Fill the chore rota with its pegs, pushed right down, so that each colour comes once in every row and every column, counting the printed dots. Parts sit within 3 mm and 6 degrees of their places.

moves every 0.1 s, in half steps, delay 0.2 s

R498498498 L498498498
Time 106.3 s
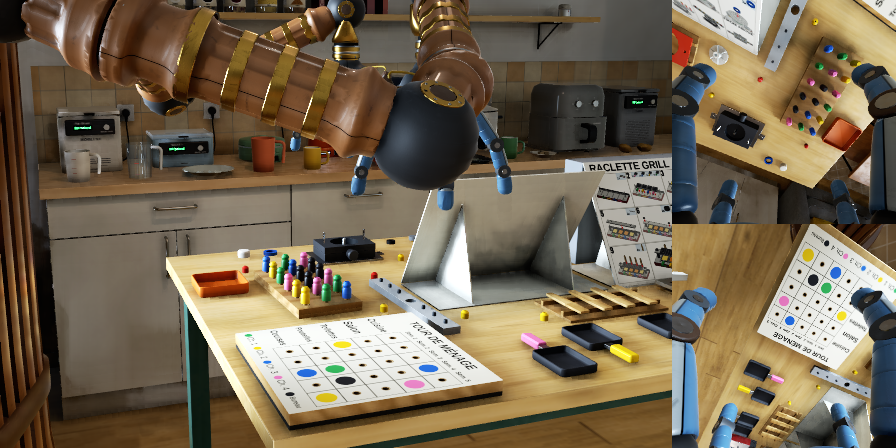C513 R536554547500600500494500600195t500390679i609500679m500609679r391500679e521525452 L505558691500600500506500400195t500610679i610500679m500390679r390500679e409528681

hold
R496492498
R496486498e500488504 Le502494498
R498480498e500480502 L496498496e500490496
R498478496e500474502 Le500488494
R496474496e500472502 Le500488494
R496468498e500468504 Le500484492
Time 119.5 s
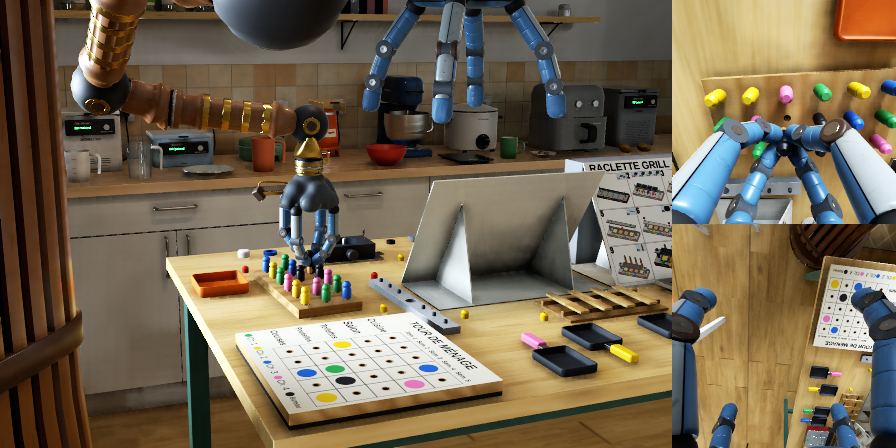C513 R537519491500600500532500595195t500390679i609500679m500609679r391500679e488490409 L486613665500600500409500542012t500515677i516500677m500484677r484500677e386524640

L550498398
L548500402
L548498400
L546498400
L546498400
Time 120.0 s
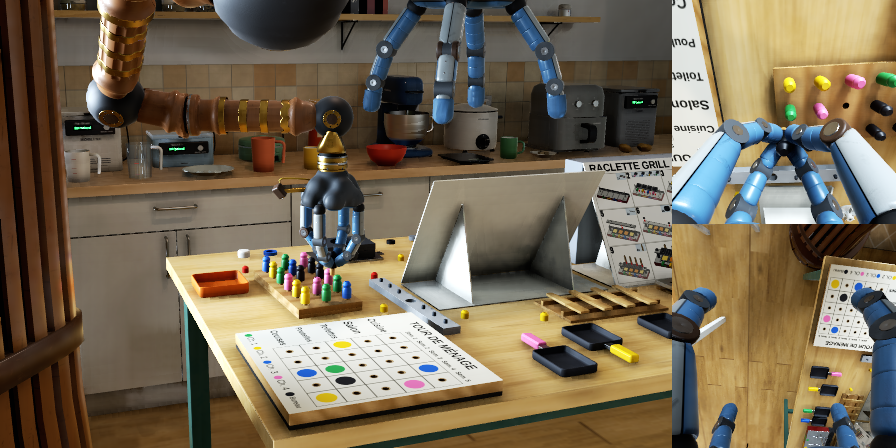C513 R537519491500600500532500595195t500390679i609500679m500609679r391500679e488490409 L499609640499600500409499542012t500515677i516500677m500484677r484500677e395531638

L548500402t500476484i466501475m501535474r534499475
L548498400
L548498400
L546500402
L542504412
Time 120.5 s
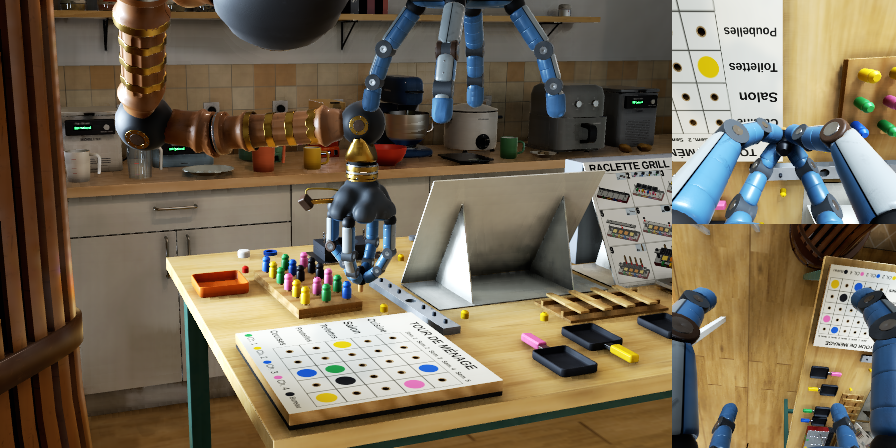C513 R537519491500600500532500595195t500390679i609500679m500609679r391500679e488490409 L513609613499600500409499542012t500515677i516500677m500484677r484500677e410541631

L535508423e553526468
L524508445
L513508467500500498500
L505504484
hold
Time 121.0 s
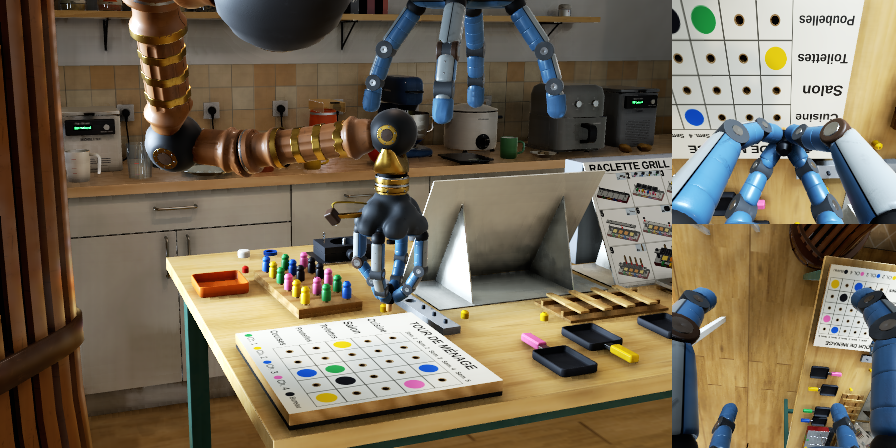C513 R537519491500600500532500595195t500390679i609500679m500609679r391500679e488490409 L524611591499600500409499542012t500515677i516500677m500484677r484500677e425549622

hold
hold
L498518500
L498538502
L498544500
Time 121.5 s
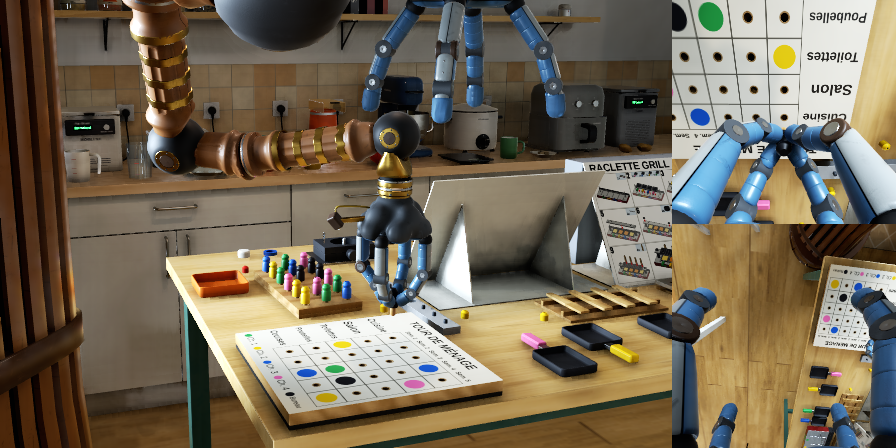C513 R537519491500600500532500595195t500390679i609500679m500609679r391500679e488490409 L525612590500600500409500542012t500515677i516500677m500484677r484500677e426550621

L496538500
L496526500
L498516500
L498516498
L496516498
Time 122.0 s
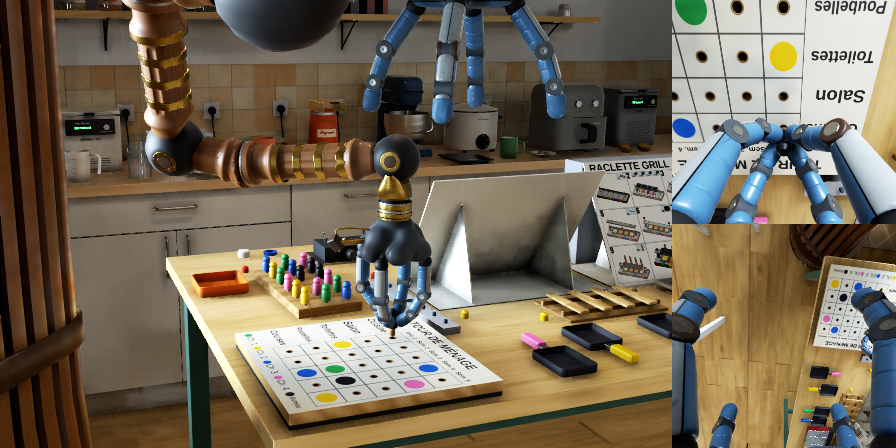C513 R537519491500600500532500595195t500390679i609500679m500609679r391500679e488490409 L525622590500600500409500542012t500515677i516500677m500484677r484500677e425550620

L496510498
hold
L498498500
hold
hold
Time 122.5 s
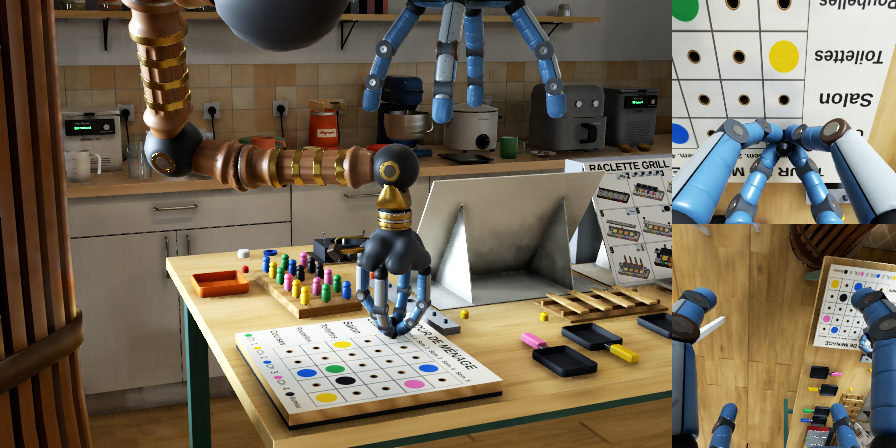C513 R537519491500600500532500595195t500390679i609500679m500609679r391500679e488490409 L525626590500600500409500542012t500515677i516500677m500484677r484500677e425551619

L496506498
L496512498
L498508500
hold
hold
hold
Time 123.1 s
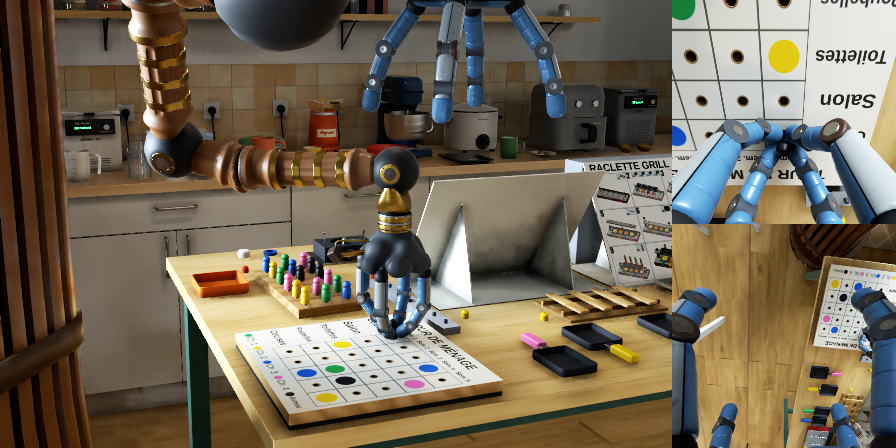C513 R537519491500600500532500595195t500390679i609500679m500609679r391500679e488490409 L525627590500600500409500542012t500515677i516500677m500484677r484500677e425551619

Lt500487493i482501489m501519489r518499489
Lt500500501i499500500m500501500r501500500
Lt500501500i501500500m500499500r499500500
Lt500501500i501500500m500499500r499500500
Lt500502499i501500499m500499499r499500499
Lt500502499i502500499m500498499r498500499
Lt500510500i509500500m500491500r490500500
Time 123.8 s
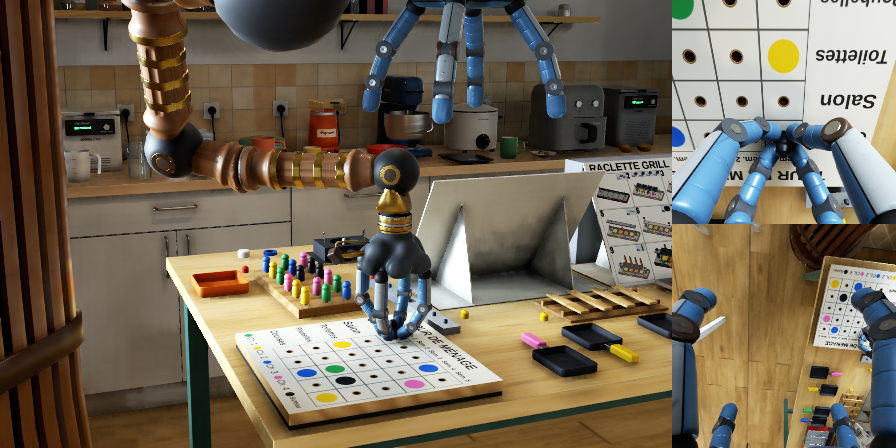C513 R537519491500600500532500595195t500390679i609500679m500609679r391500679e488490409 L525628590500600500409500542017t500517678i518500678m500481678r482500678e425551619

L496498498i510500501m500491501r490500501
Lt500507501r493500502
hold
L498486500i501500501r499500501
L498464500
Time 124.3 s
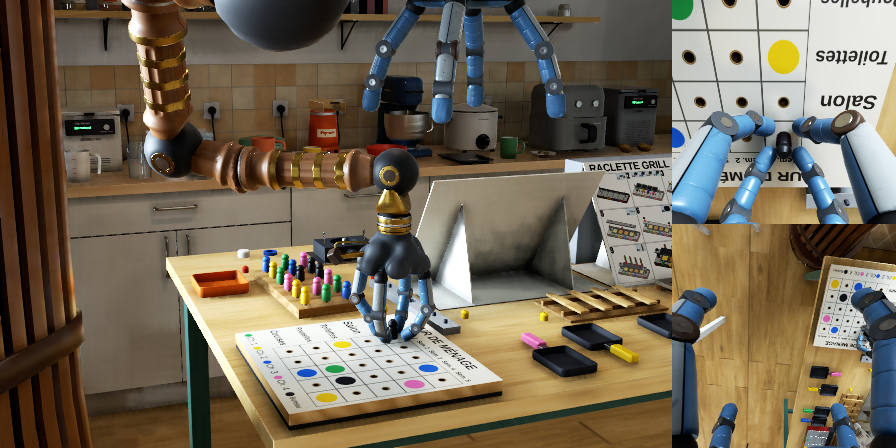C513 R537519491500600500532500595195t500390679i609500679m500609679r391500679e488490409 L525628590500600500409500542035t500527678i528500678m500473678r472500678e425551619

L491444512e499490516
L479434531e489482530
L466444557
L457468578
L450488588
